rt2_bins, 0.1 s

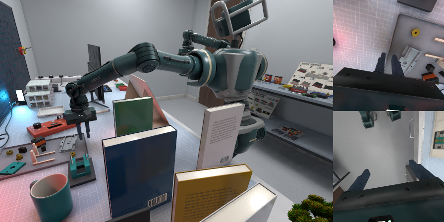R 416 15 289, 0 0 -100, 0 100 0, 110. L 123 748 45, 0 0 -100, 0 100 0, 18. Base. Camera -589 766 432, 79 -48 -38, -50 -86 5

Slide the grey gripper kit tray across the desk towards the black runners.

0 128 128 128 128 128 128 0 128 128 125 128 128 128 213 128 128 128
